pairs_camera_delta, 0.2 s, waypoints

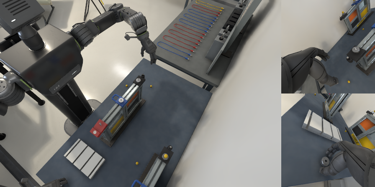R -436 490 796, -3 50 86, 90 -36 24, 42, tips 13 12 105, 20 67 106, 5 66 106, -8 34 55, -18 33 50. L 39 -198 842, -3 51 86, -72 -61 34, 62, tips 13 -2 104, 20 -76 105, 5 -77 105, -8 -33 56, -18 -33 50. Base. Camera 965, 2 -51 -86

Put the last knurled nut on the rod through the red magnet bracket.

R: position x=-1 y=+2 z=+3 rotation rx=-0.2 ry=+0.0 rz=+0.0 grip=+1 thumb thumb_x=+0 thumb_y=+0 thumb_z=+0 index index_x=+0 index_y=+0 index_z=-1 middle middle_x=+0 middle_y=+0 middle_z=+0 ring ring_x=+0 ring_y=+0 ring_z=+1 little little_x=+0 little_y=+0 little_z=+0 | L: position x=+0 y=+0 z=+0 thumb thumb_x=+0 thumb_y=+0 thumb_z=+0 middle middle_x=+0 middle_y=+0 middle_z=+0 ring ring_x=+0 ring_y=+0 ring_z=+0 little little_x=+0 little_y=+0 little_z=+0 | base forward=+0 left=+0 turn_left=+0.0
